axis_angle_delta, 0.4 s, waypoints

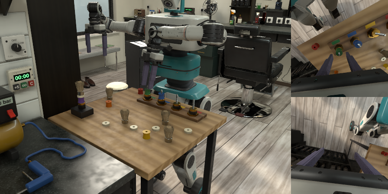R 256 -422 180, 0 0 -100, 0 100 0, 128. L 348 32 94, 18 -7 -98, 37 93 0, 54. Base. Camera 1379 803 542, -74 -56 -37, -61 80 0

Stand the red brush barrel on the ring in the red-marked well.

right position: 0.0 0.0 0.0
left position: -2.9 -4.0 2.5; rotation: 0.18 0.32 -0.93 12.5
